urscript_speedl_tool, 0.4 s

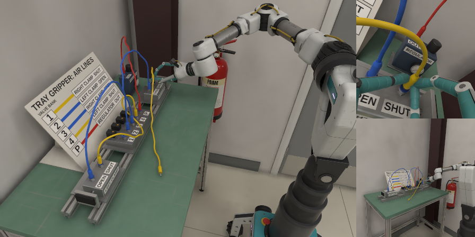R -106 625 1112, -80 43 43, 43 -9 90, 4, tips 0 -17 197, 1 2 197, -6 2 199. Camera 740, 1 62 78, 100 -1 0

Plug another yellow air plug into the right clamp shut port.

speedl(in_tool([-0.014, -0.001, 0.007, 0.00, 0.00, 0.00]), a=5)
rq_move(192)
set_thumb([0.000, 0.000, 0.000])
set_index([0.000, 0.000, 0.000])
set_middle([0.000, 0.000, 0.000])
